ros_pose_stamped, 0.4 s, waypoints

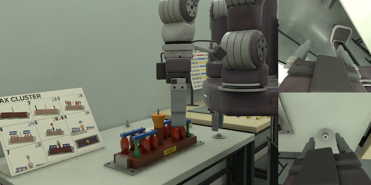R 53 -388 871, 3 2 -100, -40 -92 -3, 72. L 239 409 1094, 1 -1 -100, 0 -100 1, 94. Base. Camera 238 1040 1222, 13 -98 -12, -99 -13 -3
right_pose: {position: {x: 0.0526, y: -0.3882, z: 0.8705}, orientation: {x: -0.979, y: 0.203, z: -0.014, w: 0.011}}
right_gripper: {position: 0.0718}
left_pose: {position: {x: 0.2386, y: 0.4088, z: 1.0937}, orientation: {x: 1.000, y: 0.000, z: 0.004, w: 0.003}}
left_gripper: {position: 0.0940}
base: {forward: 0.0000, left: 0.0000, turn_left: 0.000}

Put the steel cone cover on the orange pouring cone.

right_pose: {position: {x: 0.0464, y: -0.3870, z: 0.8665}, orientation: {x: -0.979, y: 0.204, z: -0.007, w: 0.008}}
left_pose: {position: {x: 0.2388, y: 0.4086, z: 1.0935}, orientation: {x: 1.000, y: 0.000, z: -0.001, w: -0.001}}
base: {forward: 0.0003, left: 0.0001, turn_left: 0.000}
